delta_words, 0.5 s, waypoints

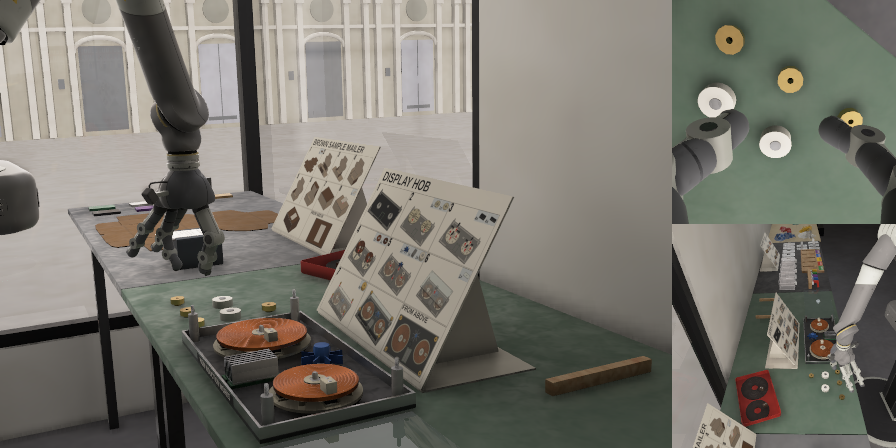R -289 334 1413, -1 100 0, -83 0 56, 51, tips 0 -38 176, 30 124 157, 0 36 178, -30 123 159. Base. Camera 1292, -1 19 98, 100 4 0

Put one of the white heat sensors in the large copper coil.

R right 40 down 41 away 55 cw 16 open 1t500499500i500499500m500501500r500502498
